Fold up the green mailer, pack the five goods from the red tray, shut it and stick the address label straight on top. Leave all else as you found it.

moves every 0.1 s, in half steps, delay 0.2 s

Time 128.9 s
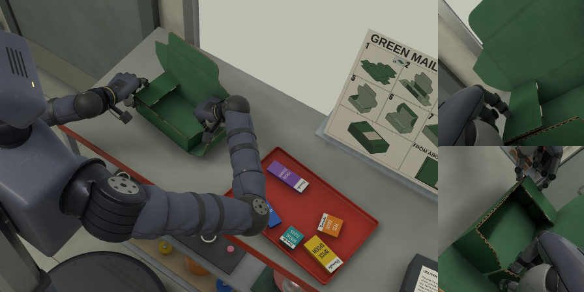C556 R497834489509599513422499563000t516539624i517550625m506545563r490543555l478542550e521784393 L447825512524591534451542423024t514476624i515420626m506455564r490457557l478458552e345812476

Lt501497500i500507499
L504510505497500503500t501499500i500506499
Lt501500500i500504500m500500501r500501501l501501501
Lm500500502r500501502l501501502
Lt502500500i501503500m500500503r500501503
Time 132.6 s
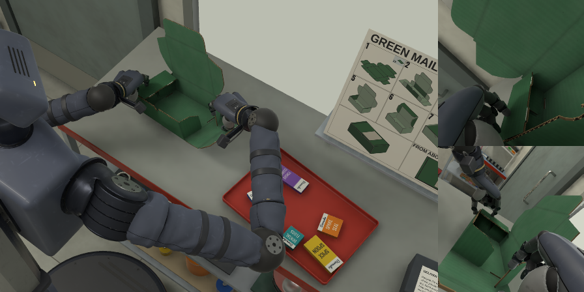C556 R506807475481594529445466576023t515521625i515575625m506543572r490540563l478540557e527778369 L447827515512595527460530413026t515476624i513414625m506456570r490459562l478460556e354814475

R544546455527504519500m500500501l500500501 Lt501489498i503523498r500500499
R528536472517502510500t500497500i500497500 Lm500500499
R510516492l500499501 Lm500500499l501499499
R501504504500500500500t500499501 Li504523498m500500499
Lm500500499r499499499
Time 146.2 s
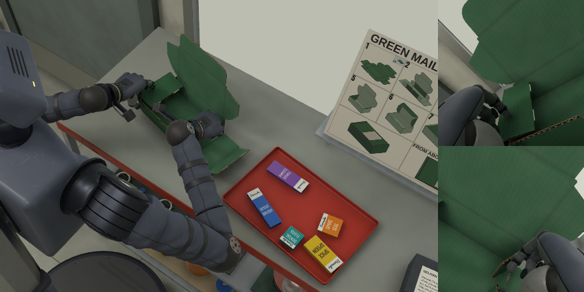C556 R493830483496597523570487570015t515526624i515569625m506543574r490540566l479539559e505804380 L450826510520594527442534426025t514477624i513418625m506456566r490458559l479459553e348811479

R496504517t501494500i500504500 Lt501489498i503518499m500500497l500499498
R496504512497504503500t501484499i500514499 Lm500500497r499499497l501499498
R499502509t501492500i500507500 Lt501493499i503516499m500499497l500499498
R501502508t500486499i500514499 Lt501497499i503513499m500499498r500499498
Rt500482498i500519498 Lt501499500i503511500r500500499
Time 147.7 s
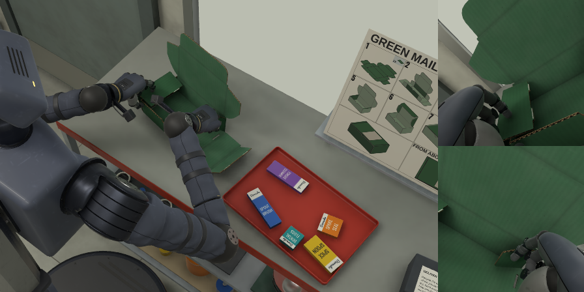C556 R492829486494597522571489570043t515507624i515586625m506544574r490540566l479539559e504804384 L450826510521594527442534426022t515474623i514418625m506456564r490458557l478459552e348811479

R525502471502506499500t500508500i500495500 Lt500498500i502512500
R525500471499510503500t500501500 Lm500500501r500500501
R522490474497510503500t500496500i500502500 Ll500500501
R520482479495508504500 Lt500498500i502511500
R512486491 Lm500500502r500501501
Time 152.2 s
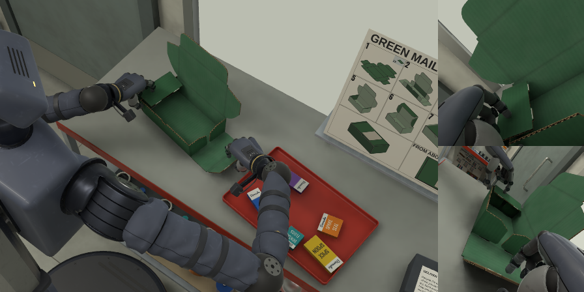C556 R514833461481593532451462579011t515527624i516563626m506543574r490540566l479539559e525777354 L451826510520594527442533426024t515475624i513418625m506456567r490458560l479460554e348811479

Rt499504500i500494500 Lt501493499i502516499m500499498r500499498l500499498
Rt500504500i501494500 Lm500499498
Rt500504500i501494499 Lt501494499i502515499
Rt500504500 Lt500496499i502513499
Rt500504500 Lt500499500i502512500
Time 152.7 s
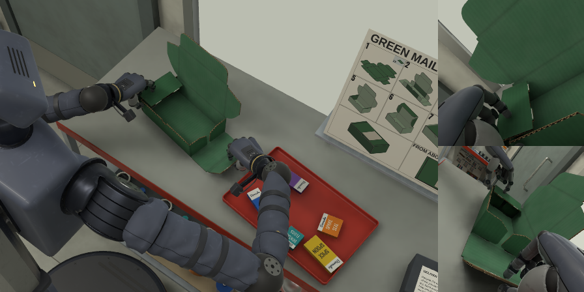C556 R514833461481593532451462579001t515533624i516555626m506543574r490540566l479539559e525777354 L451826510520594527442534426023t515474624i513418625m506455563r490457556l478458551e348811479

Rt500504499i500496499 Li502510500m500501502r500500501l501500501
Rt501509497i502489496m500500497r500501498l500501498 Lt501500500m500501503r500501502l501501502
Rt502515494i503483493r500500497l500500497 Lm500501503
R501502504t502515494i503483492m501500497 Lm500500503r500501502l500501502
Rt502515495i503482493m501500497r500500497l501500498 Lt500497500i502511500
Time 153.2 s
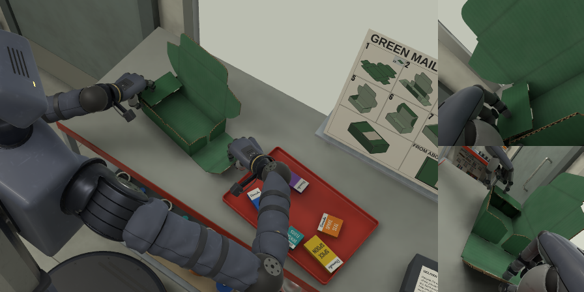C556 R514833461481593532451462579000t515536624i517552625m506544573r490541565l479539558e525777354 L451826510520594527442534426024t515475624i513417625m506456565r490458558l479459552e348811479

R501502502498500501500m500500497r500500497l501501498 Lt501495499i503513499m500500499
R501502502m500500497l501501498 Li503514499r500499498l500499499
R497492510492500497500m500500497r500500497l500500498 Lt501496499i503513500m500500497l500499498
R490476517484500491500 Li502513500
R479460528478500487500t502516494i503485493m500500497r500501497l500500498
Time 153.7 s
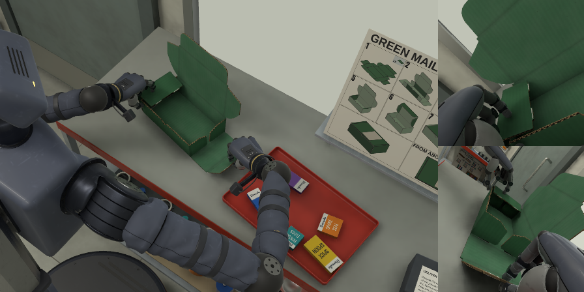C556 R514833461480593532452463579000t515536624i517550625m506544568r491540561l479540555e525777354 L450826510520594527442534426023t515475624i514418625m506456565r490458558l478459553e348811479

R468450538472500483500
R459450548467500483500
R454454557467500481500m500501498r499501499l500501499
R460468552472500483500
R472480539478500487500
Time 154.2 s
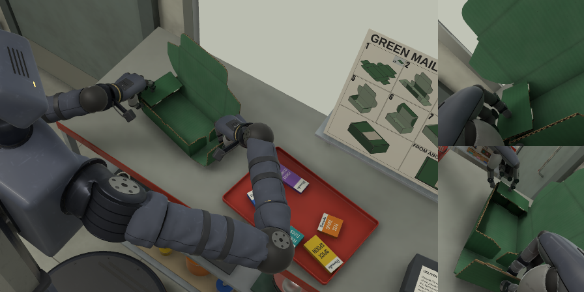C556 R507821469494599509448489585000t515538623i517550625m506544565r491541557l479540552e530769365 L451826510520594527442534426023t515475624i513418625m506456564r490457557l478459552e348811479

R479492530481500490500t503513496i503483493r500501499l500501499
R481494529484500491500
R485498523487500494500 Li502514499r499500499
R493502514 Lt501496499m500499499
Ll500499499
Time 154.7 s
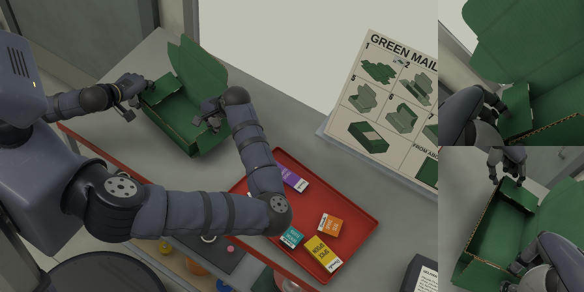C556 R500817476507599490448512585000t515537624i518550625m506545563r490542556l478541551e531767385 L451826510520594527442534426023t515475624i513418625m506456564r490457557l478459552e348811479

hold
Lt501495499
R500504504501500502500 Li503515499
R488504520492500497500e497492531 Lr500499499
R475502540479500489500
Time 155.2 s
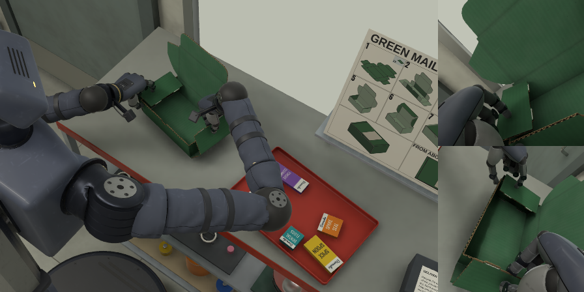C556 R500816477508599488448514584000t515537624i518550625m506545563r490542556l478542551e531767387 L451826510520594527442534426024t515475624i513418625m506455563r489458556l478458551e348811479

R465502553471500486500t504515494i502485493r500501499 Lt501494499
R462508556468500485500
R473512541478500487500
R487510522490500495500 Lt501495499
R510504494507502506500
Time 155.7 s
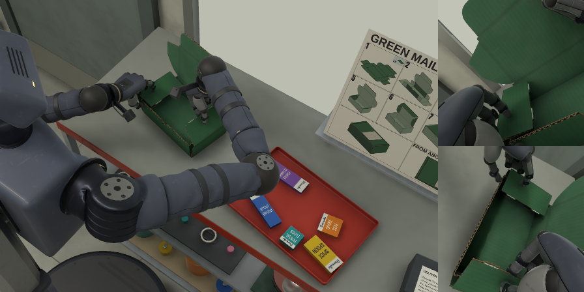C556 R492816486520593468452538579000t515536623i517549625m506545563r490543556l478542551e526764407 L450826510521594527442534426023t515474624i514418625m506455563r490457556l478458551e348811479

R531498469523502515500 Lt501496499i502514499
R547498451531500520500
R552502447535498523500t504514496i502488495
R549510449535500523500t502506498i501494498
R545518450533500524500t500499500i500501500 Lt500495499i502515499
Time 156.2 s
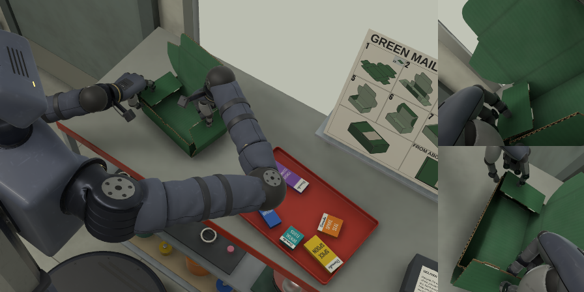C556 R498815480512597481450522583000t515537623i517549625m506545563r490543556l478542551e529765399 L451826510520594527442534426023t515474623i514418625m506455563r490457556l478458551e348811479

R538520459529500519500t500498500i500501500
R527516470523500515500t500501500i500500499
R515508483516500509500t500499500
R510504492511500506500t500497500i499503500 Lt501496499i503514499
R507492497507500506500t500485500i498519500m500499504r500499502l500499501
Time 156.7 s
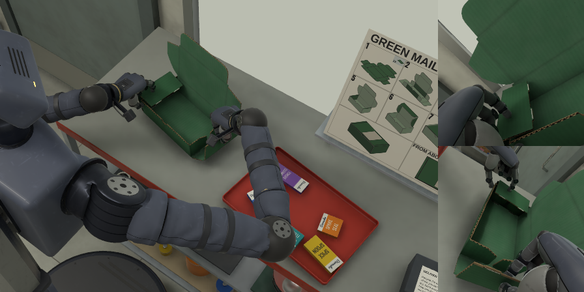C556 R506818470496600507448492585000t515535624i517551625m506545563r490543556l478542551e531768371 L451826510520594527442534426023t515474623i513418625m506455563r490457556l478458551e348811479

R507476497507500506500t501479500i499526500r500498506l500498505
R508462499512500508500t501486500i499520500m500498505r500498504l500499504e503484475 Lt501495499
R507456497520500512500t500496500m500500506r500498506l500500504e500484468 Lt501494499i502515499
R515466488523502515500t500502501i500501501m500500506r500499505l501499504
R522490479526502516500m500501505l501499504
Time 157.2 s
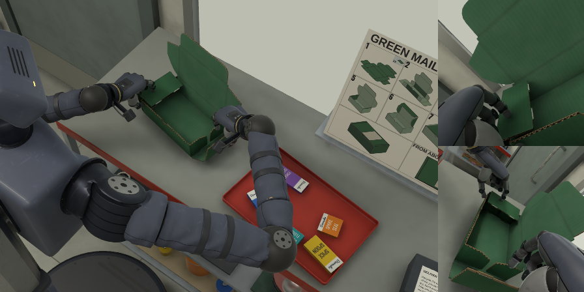C556 R508812469490598517449480584027t515517624i515575625m507543568r490541560l478540555e531767364 L451826510521594527442534426023t515475623i514418625m506455563r490457556l478458551e348811479

R529508471526502516500
R535516469526502516500r500500501
R536522466526504516500r500500501l500500501
R534528465525504514500
R523522476517502510500
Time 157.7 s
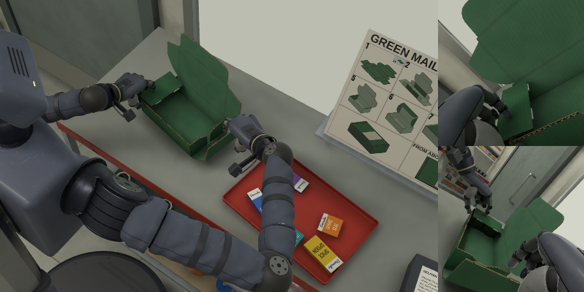C556 R514810462477589540455454577025t515519625i515575626m507544574r490540565l479539559e528767351 L451826510520594527442534426023t515474623i514418625m506455563r490457556l478458551e348811479

Lt500496499i502514499
R501504504
R500504504500500500500
hold
Lt501495499i503515499
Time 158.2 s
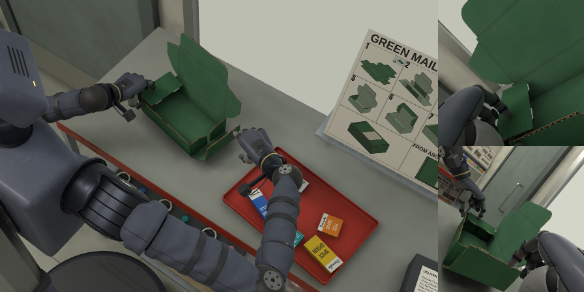C556 R517813458472583549460444572025t515519625i515575626m507544574r490540566l479539560e525771345 L451826510520594527442534426023t515474623i513418625m506455563r490457556l478458551e348811479

Rt500499500 Lt501494499
R501518504505500502500
R500542506513498506500
R498556507517498510500
R495556509517500510500i500501500e461574515 Lt501495499i502515499
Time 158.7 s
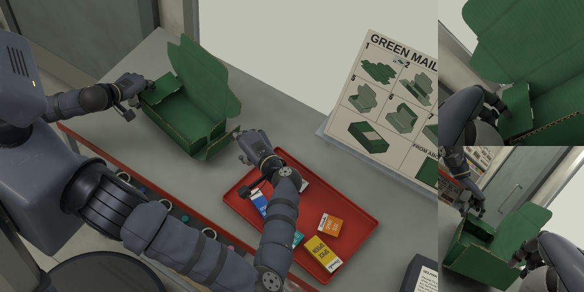C556 R517816458471581551460441571026t515518625i515575626m507544574r490540566l479539560e524772345 L450826510521594527442534426023t515474623i514418625m506455563r490457556l478458551e348811479

R484540524514500507500e465566520
R469520542508500503500e481544529 Lt501496499i502514499
R463502553503500501500t500499500i500501500
R460494550
R458494551
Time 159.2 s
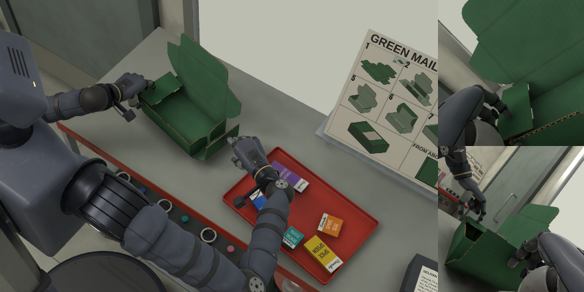C556 R512825465466572560464431562027t515518625i515576626m507544574r490540566l479539560e516788350 L451826510520594527442534426023t515474623i514418625m506455563r490457556l478458551e348811479

R455500554497500499500i499501500
R454504559492500497500e511502543
R455508561489500494500e518492547 Lt500495499i502515499
R467508547484500491500
R482508526476500488500t500499500i500501500
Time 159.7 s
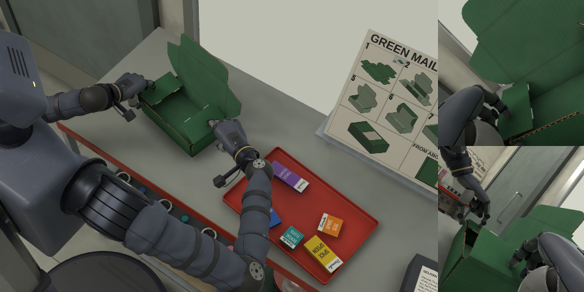C556 R500824478467575558463433565028t515517625i515577626m507544574r490540566l479539560e516791359 L451826510520594527442534426023t515474623i514418625m506455563r490457556l478458551e348811479

R494504513473500485500i501501499
R495506510473500485500
R495506510473500485500
R495506510473500485500 Lt501496499
R495504510473500487500e525450542
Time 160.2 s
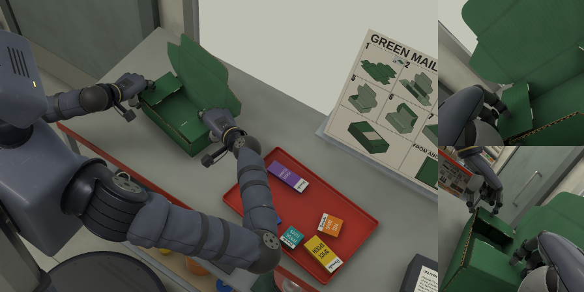C556 R495826483477589540456454577029t515517625i515578625m507544574r490540566l479539560e525781369 L451826510520594527442534426023t515474623i513418625m506455563r490457556l478458551e348811479

R495506510473500487500i500500501
R497506510475500486500
R497508510476500488500 Lt501495499
R497508510476500488500
R498508507475500486500i500499500
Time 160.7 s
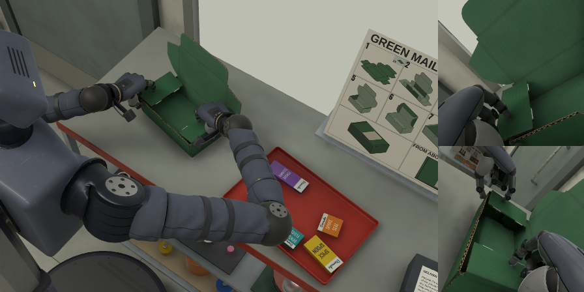C556 R495827484489598519451479584030t515516625i515578625m507544574r490540566l479539560e531769380 L451826510521594527441534426023t515474623i513418625m506455563r490457556l478458551e348811479

R501508504475500486500
R508510499473500485500
R509508496479500489500
hold
hold
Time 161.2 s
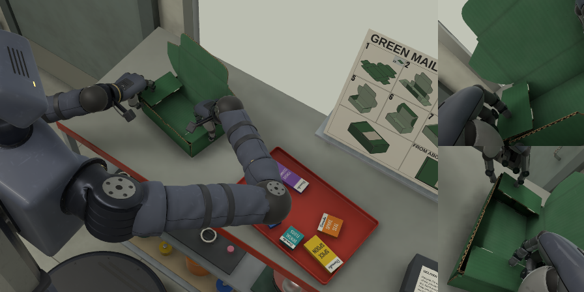C556 R495829483502600496450504586029t515516625i515578625m507544574r490540566l479539560e531765390 L451826510521594527441534426023t515474623i513418625m506455563r490457556l478458551e348811479

hold
R500506504497500499500t500499500i499500500
R500508506495500498500t500501500i500499500
R502508506484500493500t501508499i501493499m500500499r500500499l500500499
R505508502475500486500i501492499m500500498r500500498l500500498
R508504499472500483500t501507499m500500497r500500497 Li503516499
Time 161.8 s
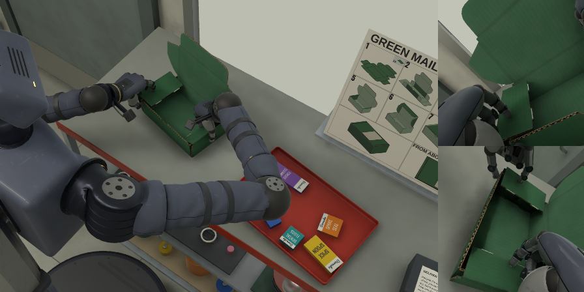C556 R496829483504600493450508586030t515516625i515578625m507544574r490540566l479539560e530765393 L451826510521594527441534426023t515474623i513418625m506455563r490457556l478458551e348811479

R510500494473500485500t500503499r500501498l501501498
R509498494481502490500t500503499i501493499m500500498
Rt499503500i500493500
R504502500503500503500i500493499
R504504500511500506500i500493499
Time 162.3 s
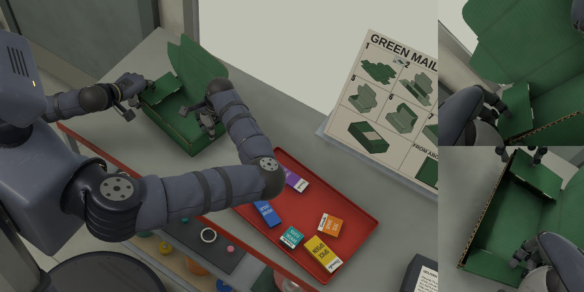C556 R497829482516595472453532582019t516525623i515574625m507544571r490541563l479540557e528761403 L451826510521594527442534426023t515474623i514418625m506455563r490457556l478458551e348811479

R506504498519500510500t500503500i501492499 Li502515499
R507502497525500514500
R507502495528500517500r500500499
R506504498530500516500t500503500i500493499e508514443
R506506498530500516500i500493499
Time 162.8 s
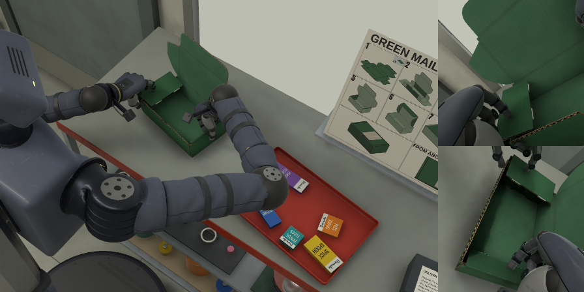C556 R497830482509598484451519585013t515529623i516570625m507544570r490541563l479540557e530763396 L451826510521594527442534426023t515474623i514418625m506455563r490457556l478458551e348811479

R506504498530500516500i500493499
R506504498527500515500t500502499i501493499
R506504498522500513500t500502500i501493499
R504504499514500507500t500502500i501493499
R503504501t500502500
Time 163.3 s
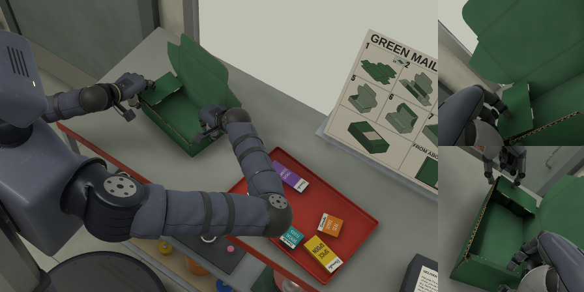C556 R497830482495599509450489586009t516532623i515567625m507544570r490541562l479540557e531768383 L451826510521594527442534426023t515474623i514418625m506455563r490457556l478458551e348811479

Rt500503499i500492498
Rt500504499i500491498
Rt500505499i501490498m500500499l500500499
Rt501506498i502489497
Rt501508498i502488497r499500499
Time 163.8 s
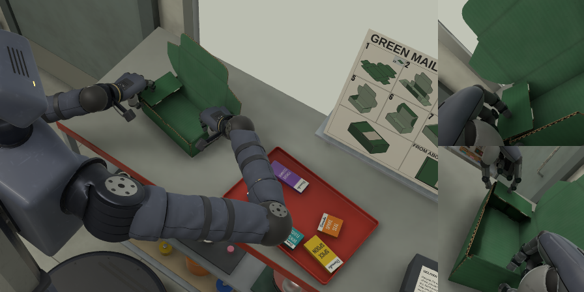C556 R497830482491598515451483585006t515533623i515566625m507544570r490541562l479540557e531769380 L451826510521594527442534426023t515474623i514418625m506455563r490457556l478458551e348811479

R501502502499498496500t501509497i502487496m500500499r499500498l500500499 L501520502
R501502502499492486500t501510497i502486496m500500498r500501498l500500498 L505516502
R499502503499486475500t501510497i502485496m500500498r500501498 L509512501
R497502503497484471500t501511497m500500497r500501498l500501498 L509508501t501495499i502513499
R497506503497486475500t500506498i501491497m500500497r500501497l500501498 L506506500t501497500i502509500
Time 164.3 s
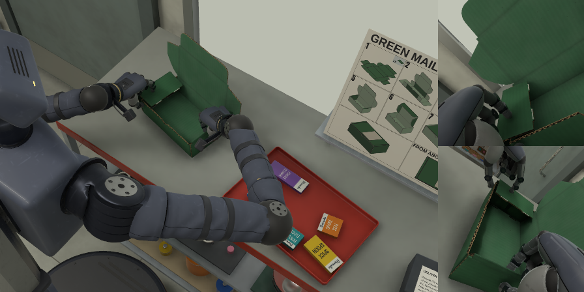C556 R497830481496599515448485584004t516535623i516565625m507544568r490541561l479540555e531769381 L451826511520594526442533426023t515475623i514419625m506455563r490457556l478458551e349811479

R500516500499492487500t499507498i501492498m500500497l500501498 Lt501498500i502507500m500501501r500501501l501501501
R502526499t499509497i501491497m500501498r500501498l500501498 L504508499t501499500i501504500m500501503r500501503l501501502
R502532499t499511497m500501498r500501498 Lt501500500i501503500m500501504r500501504l501502503
R502534499t501512496i502489497 Lm500501504r500501504l501501503
R502536499 Li501503500m500500504r500501503l501501503
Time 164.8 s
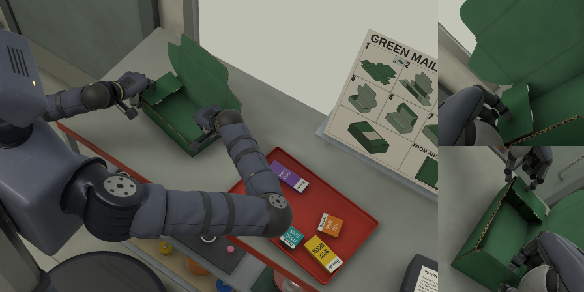C556 R497832482511598515438495578005t515533623i515563624m507544564r490542557l478541552e531768383 L452825511519595525441532425023t514476624i514422625m506456564r490458557l478459552e350811480

R501540497t502511497i502489497e497508508 Lt501500500m500500503r500501503
R501544497 L503508503t501504500i501503500m500500503l500500502
R502548495 Li501503500r500501502l500500502
R503550492 Lt500505501i501502500m500500504r500500502
R505552490i501496499 Li501503500r500500502l500500502
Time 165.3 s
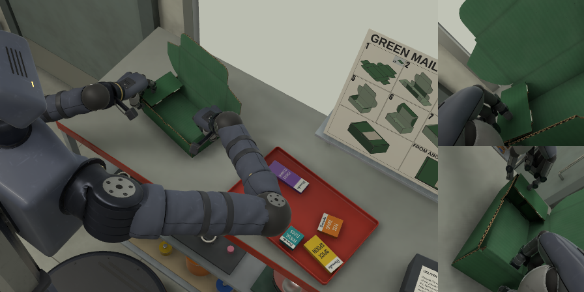C556 R497834483512598516438494578006t515530624i517557623m507546560r490543556l478542551e531768385 L452826510519595525441531425024t515477624i514422625m506456570r490459562l479460556e351811480

R506504504500500500500 L506504504500500500500r500500502
Ri500497499 Li501504500m500500501r500500502
Li501504500l500500501
R499506498501500504500t501515496i500493498 Lr500500501
Ll501501501
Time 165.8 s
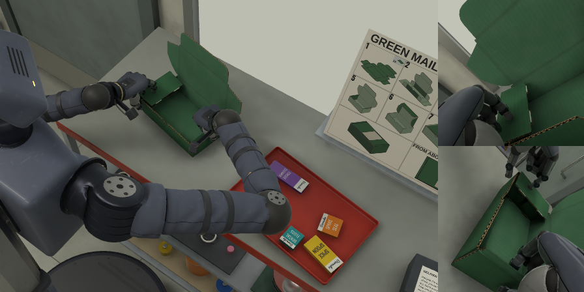C556 R498834484513598516438496578005t515530624i517556623m507545560r490543556l478542551e531768385 L452826511520595525441532426028t515482625i515423625m506456574r490459565l478460559e351811479

R497512499i501492497 Li500504500
R493532494498500505500 L499504498497500503500
R489554489496500506500 L496506495495500504500
R490558485496500506500i501495498 Li500505499
R491560482t503517495
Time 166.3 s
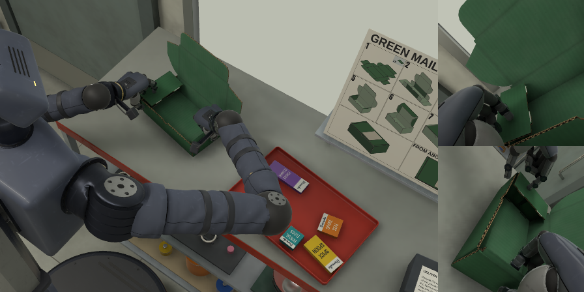C556 R497834484512598516438494578005t514530624i517555623m507546560r490543556l478542551e531768385 L452825510519595525441531425028t515483625i515423626m506456574r490460566l479461560e351811480

R493560481
hold
hold
Li501505500
hold
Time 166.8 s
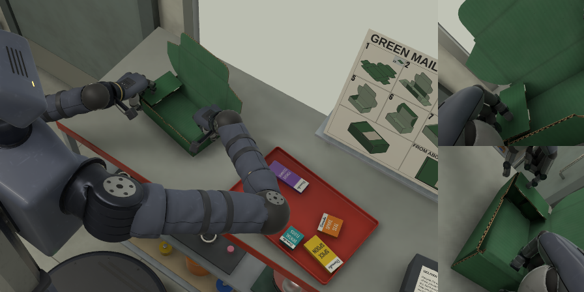C556 R497834484511598516438495578007t513527625i517552622m506545558r490543556l478542551e530769386 L451825509519595524441530425028t515483625i515423625m506456574r490460566l479461560e351811480

hold
hold
Li500505500
hold
R497550482t504525493i501493497 L503506503
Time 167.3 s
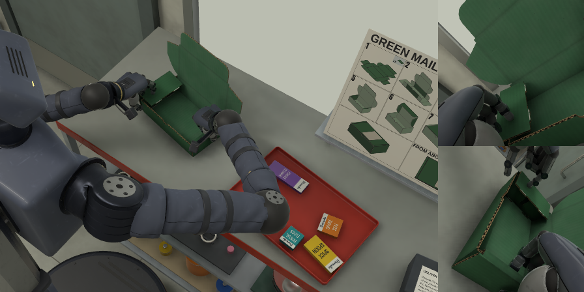C556 R497835484512598515438495578007t513526625i517552622m506545558r490543556l478542551e530769387 L451825510519595524441530425027t515483625i515424625m506456574r490460566l479461560e351811480

R499542486498498505500t505534487i503484492 L504502505i500504499
R501530487t505536487i503483492 L504500505
R502522488t506535487 L504500505
R502514488i503483491 Li500501500
R502512488
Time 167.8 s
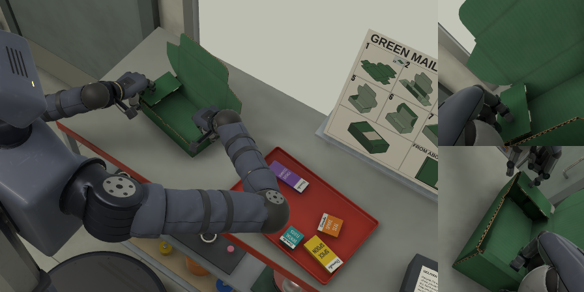C556 R496835483512598514437497578006t513528624i517552622m506545558r490543556l478542551e530769386 L451825510518595523441530425026t515483625i515426625m506456574r490460566l479461560e351811480

R501512491 Li500499500
L500502500
Li500499500
Li500499501
Li500498501
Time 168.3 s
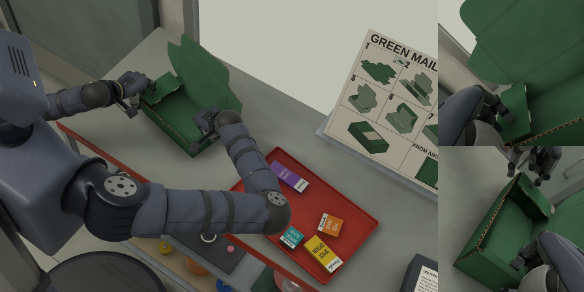C556 R497834483511598514437496578005t513529625i517552622m507546560r490543556l478542551e531768385 L452825510518596523441530425026t515482625i515426625m506456574r490460566l479461560e351811480

Li499498501
hold
hold
hold
R498518490501502504500
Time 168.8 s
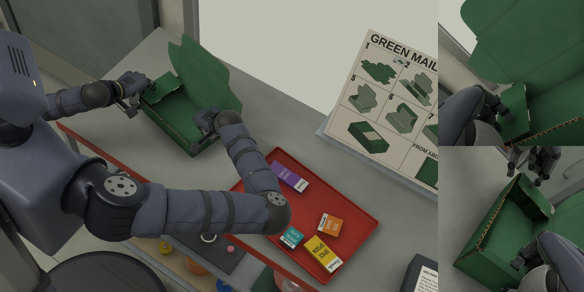C556 R497834483511598514437496578005t513529625i517552622m507546560r490543556l478542551e531768385 L451825510518596523441529425027t515482625i515424626m506456574r490460566l479461560e351811480

R497526486t504530488i502486493 Li500499499
R497532486500502504500t504528489i502488494
R497538486t504527490i500489495
R497544486t504526491i498491495 Li501501500
R497548486i501491496
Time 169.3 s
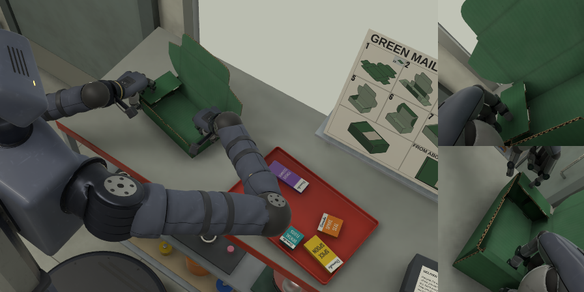C556 R497834482511598515438495579005t513529625i521551622m507546559r490543556l478542551e531769384 L451825510518596523441530425028t515482625i514423625m506456574r490460566l479461560e351811480

R499552486t504525492i501493497
R499554486
R499556486 Li500503500
Rt504525492
Li500504500
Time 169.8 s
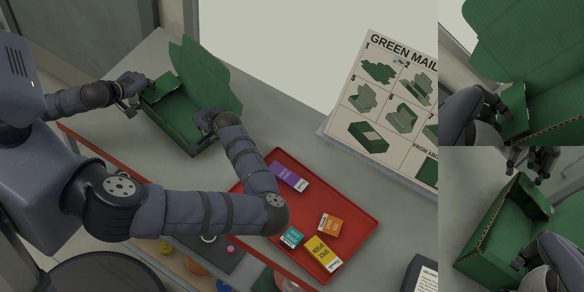C556 R497835483511598515439495579005t513527625i517550621m506545558r490543556l478542551e530769385 L451824510518595524441530425029t515482625i515422625m506456574r490460566l479461560e351811480

Li501505500
Ri501494498
Li501505500
R500552483t504524493i501495498
R500540483497500503500t504523493i501496498
R501526480494502502500t504521494i501497499e501500491 Li500504500
R500514483491502499500i500497499e503492497
R499502487490504495500t504519495
